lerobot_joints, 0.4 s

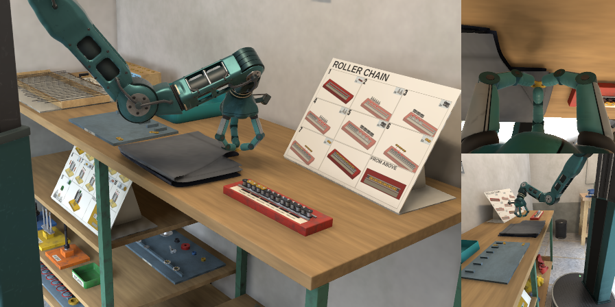R joints 48 30 84 42 -107 108, 439 -293 58, 0 1 -100, -77 -64 0, 16, tips 0 -16 136, 14 8 136, -14 8 136. Torso joints 695. Base. Camera -835 -966 551, 83 45 -33, 49 -87 3
{"j1.pos": 48.1, "j2.pos": 30.4, "j3.pos": 83.8, "j4.pos": 42.5, "j5.pos": -107.0, "j6.pos": 108.1, "grip.pos": 10, "thumb_x.pos": 0.0, "thumb_y.pos": -15.9, "thumb_z.pos": 136.3, "index_x.pos": 13.7, "index_y.pos": 7.9, "index_z.pos": 136.5, "middle_x.pos": -14.3, "middle_y.pos": 8.2, "middle_z.pos": 136.3, "t1.pos": 695.0, "forward.pos": 0.0, "left.pos": 0.0, "turn_left.pos": 0.0}

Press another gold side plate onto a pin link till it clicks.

{"j1.pos": 59.6, "j2.pos": 34.4, "j3.pos": 76.6, "j4.pos": 43.2, "j5.pos": -110.9, "j6.pos": 98.2, "grip.pos": 0, "thumb_x.pos": -1.0, "thumb_y.pos": -15.5, "thumb_z.pos": 136.0, "index_x.pos": 11.5, "index_y.pos": 6.8, "index_z.pos": 135.2, "middle_x.pos": -11.3, "middle_y.pos": 6.2, "middle_z.pos": 134.2, "t1.pos": 695.1, "forward.pos": 0.0, "left.pos": 0.1, "turn_left.pos": 0.0}
